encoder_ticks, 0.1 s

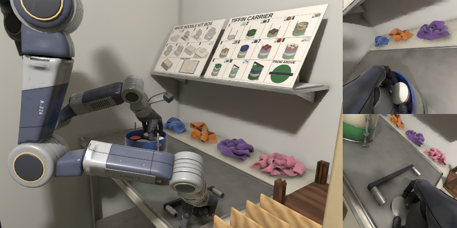R joints 23 -6 13 87 39 -72 -67, 366 -275 800, -6 13 -99, 91 42 0, 26, tips 16 18 106, 16 76 107, 6 44 72, -10 40 64, -22 39 58. L joints -50 15 6 91 -37 -95 83, 431 9 927, 8 -11 -99, -73 -68 2, 30, tips 16 -17 107, 16 -78 109, 7 -45 65, -10 -42 57, -22 -41 52. Torso joints 704. Base. Camera -9 -741 1240, 54 81 -23, 83 -55 0
2305,1984,2196,3037,2490,1232,1285,26,16,18,106,16,76,107,6,44,72,-10,40,64,-22,39,58,1474,2222,2117,3082,1622,968,2990,30,16,-17,107,16,-78,109,7,-45,65,-10,-42,57,-22,-41,52,704,0,0,2048

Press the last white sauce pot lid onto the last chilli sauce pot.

2304,1983,2195,3042,2490,1230,1289,11,16,22,106,16,73,106,6,44,70,-10,40,61,-21,39,56,1483,2215,2117,3117,1628,964,2948,32,16,-15,108,15,-80,109,7,-45,65,-10,-43,57,-21,-41,52,704,0,0,2048
